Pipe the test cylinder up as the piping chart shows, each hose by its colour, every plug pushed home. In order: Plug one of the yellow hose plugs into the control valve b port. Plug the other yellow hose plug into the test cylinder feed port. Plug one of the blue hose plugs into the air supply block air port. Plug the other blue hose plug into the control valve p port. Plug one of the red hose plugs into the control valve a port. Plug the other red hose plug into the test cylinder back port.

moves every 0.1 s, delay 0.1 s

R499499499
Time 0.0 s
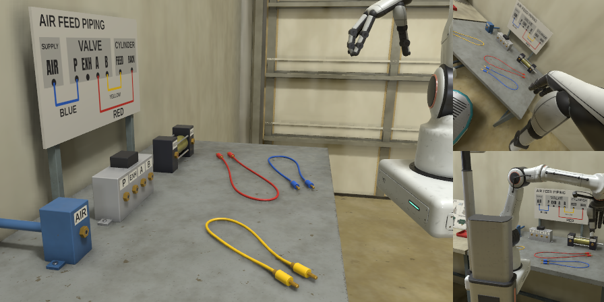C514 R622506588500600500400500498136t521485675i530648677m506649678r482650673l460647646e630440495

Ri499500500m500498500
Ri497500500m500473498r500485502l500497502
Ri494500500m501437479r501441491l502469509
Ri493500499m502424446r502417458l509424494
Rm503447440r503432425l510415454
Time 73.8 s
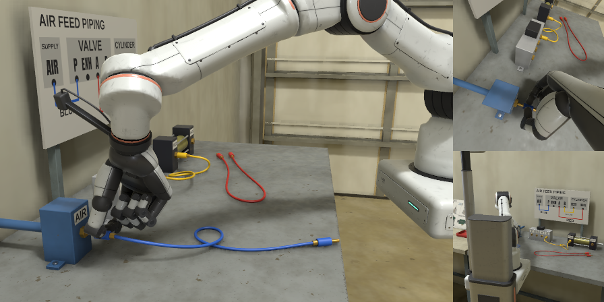C514 R444585417464590476526535590000t525553654i528580656m509564589r485561579l469560572e553485440

R500499501t504514493
hold
hold
R499500501
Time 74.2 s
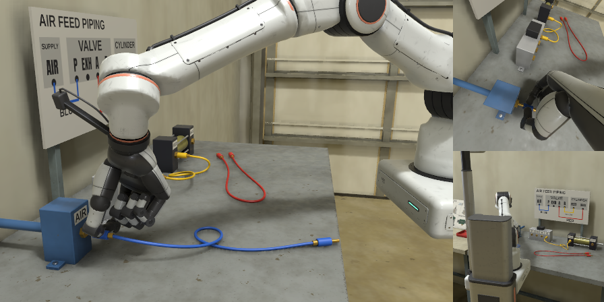C514 R443585417464590476526535590000t525553654i528580656m509564589r485561579l469560572e553485440

R497500502500501501500
R496500502
R494500502
R492500503
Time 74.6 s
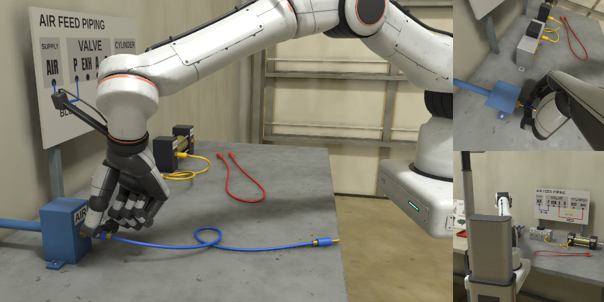C514 R442585417463590476527535590000t525553654i528580656m509564589r485561579l469560572e552486440

R490499504
R491500503
R489500503t502515493
R489500503
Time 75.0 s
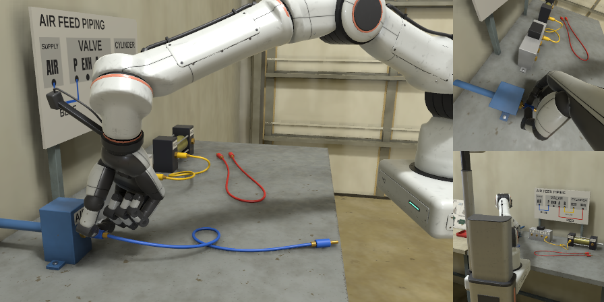C514 R440585418463590476527535590000t524553654i527581656m509564589r485561579l469560572e551489440

R489500503
R491500503
hold
hold
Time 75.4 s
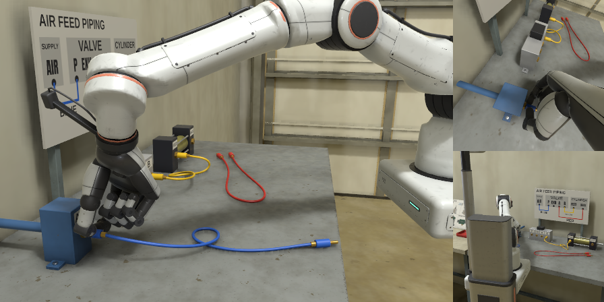C514 R438584418463590477527535590000t520554653i527582656m509564589r485561579l469560572e550492440

hold
hold
R493500502
hold
R492500503
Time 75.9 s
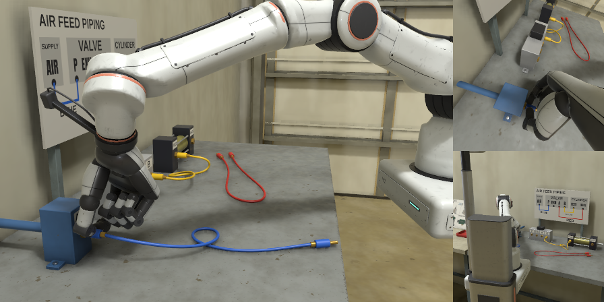C514 R438584418463590477528535590000t520554653i527582656m509564589r485561579l469560572e550492440

R492500504
hold
R491500503
hold
hold
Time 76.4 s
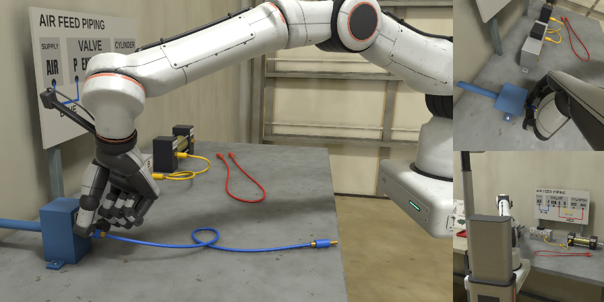C514 R438584418463590477528535590000t520554653i527582656m509564589r485561579l469560572e549492440

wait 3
R495500502500500500500
R498500501t505510496i501488494
R499500501t501503499i500496498
Rt500499500i500501500l500500501
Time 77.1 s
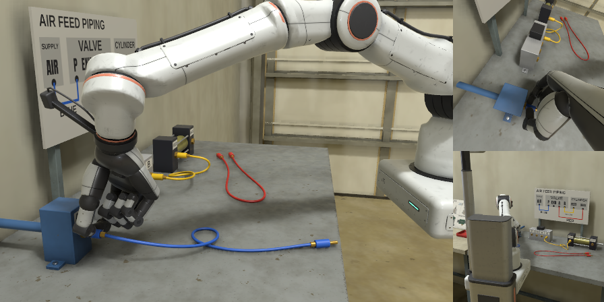C514 R438584418463590477528535589000t520554653i527582656m509564589r485561579l469560572e550492440

Rt500499500l500500501
R500497501t500498500i500502500l501500500
R505484500t500497500i500502500l500500499
R513470498t501493500i500505500m500499502r500499502l501499501
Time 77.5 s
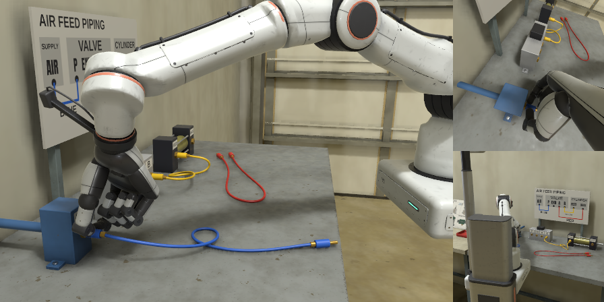C514 R438584418463590477528535589001t520553653i527584656m509564589r485562579l468560572e550492440

R527461496499496499500t503490501i499508499m500499508r500500505l501497506
R538461497499492497500t504497501i499501500m500499508r500498505l501498505
R538470500498484494500t503497501i499501500m500500509r500497509l501498507
R531483502497475491500t502499501i499499500m499499507r500498505l501500505
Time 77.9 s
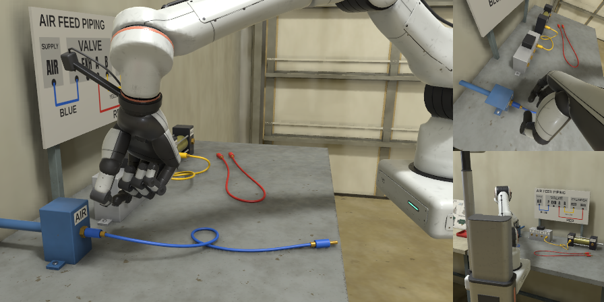C514 R448570416465590474523535591012t523544653i526591656m509563596r486561584l469557576e559475442

R525492504496470490500m499499507r500501505
R522497504495469490500m500500503r500500503l500500502
R522499504495468491500m500500502l500500502
R522500504495469493500r500499502
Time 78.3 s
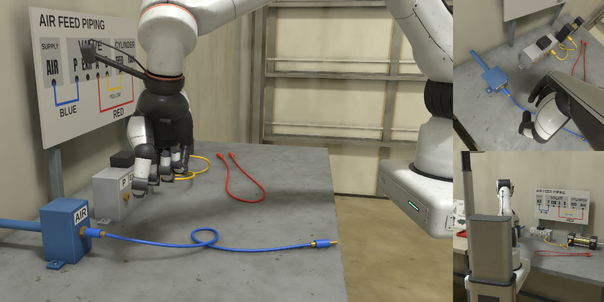C514 R462566416496591458484541590012t524543654i525591656m509562604r486559591l469557582e567463449

R522501505494468494500r500499502l501499502
R521502505494468495500m500500501
R520502504494469497500
R521502503493469497500
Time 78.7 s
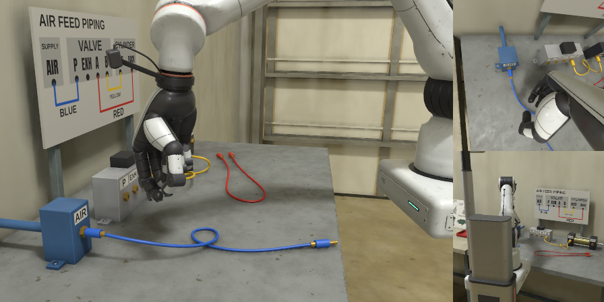C514 R473567417525586456448551569012t524543654i525591656m509562605r486557593l470556584e571458455

R523502505493468498500
R524502504492468499500
R525502504492469500500
R526504503492469500500
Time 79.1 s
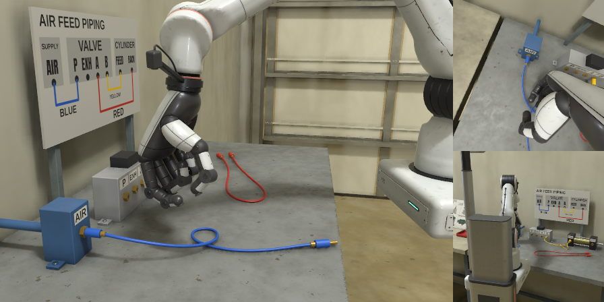C514 R484568418548581465424558530012t524543654i525591656m509562605r486557594l470556584e573455459

R526504504491469501500
R526504504491469501500
R527503504491470502500
R528503504490470503500
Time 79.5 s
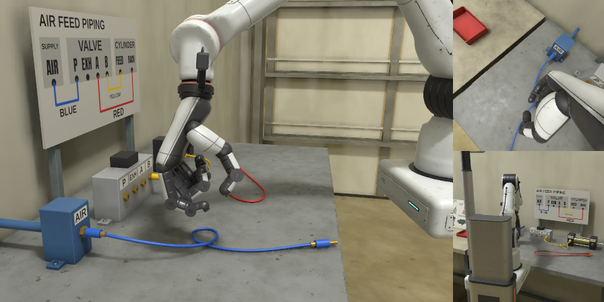C514 R496570420559579482419557484012t524543654i525591656m509562605r486557594l470556584e574454462

R529503504489469503500
R529504505489470503500
R531505505489470503500
R532505505488470504500
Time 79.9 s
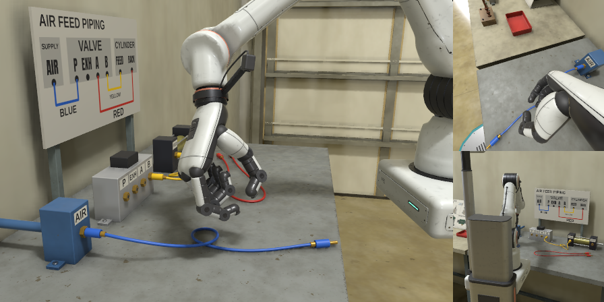C514 R507571422560580496432548445012t524543654i525591656m509562605r486557594l470556584e576452464

R531505505488471504500
R531505506488471504500
R531505506487471505500
R532505506486471505500
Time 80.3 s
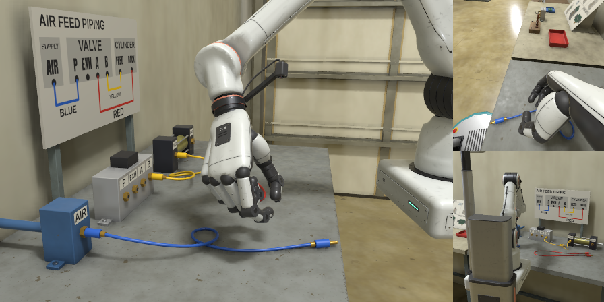C514 R520574425552585508462531413012t524543654i525591656m509562605r486557594l470556584e578451465

R531505506486472505500
R530505506487472505500
R525504505489477504500
R519502503492484502500
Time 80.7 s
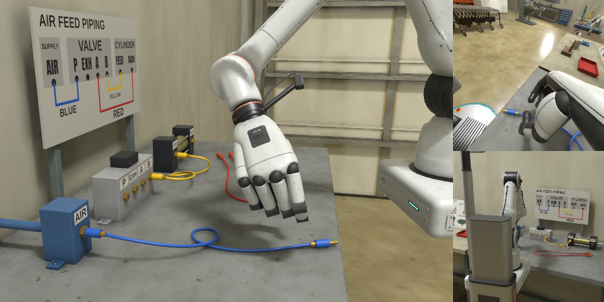C514 R534577428537593509506507400012t524543654i525591656m509562605r486557594l470556584e580450466

R512501503495490500500
R508501502497494500500
R505501501499497500500
R503500501500498499500
